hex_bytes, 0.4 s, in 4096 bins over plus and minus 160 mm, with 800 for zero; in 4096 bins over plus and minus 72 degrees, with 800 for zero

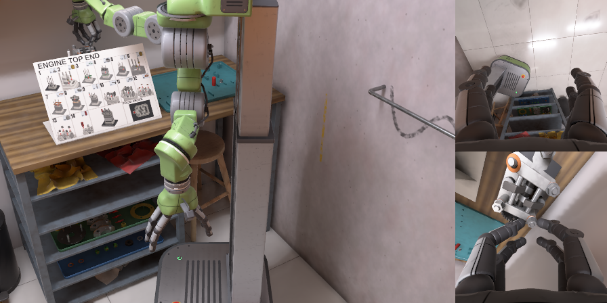R -558 755 2006, 6 99 16, -92 0 40, 18, tips 19 -17 146, 18 17 146, -18 17 147, -18 -17 146. L -101 857 942, 0 100 0, -92 0 -40, 126, tips 18 74 147, 18 -74 147, -18 -74 147, -18 74 147. Base. Camera 1782, 1 54 84, 100 -2 0

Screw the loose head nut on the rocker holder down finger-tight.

8468967F672B7FA304D9B800800800800800800800800800800800800800800800800800800000800800800800800800800800800800800800800800800
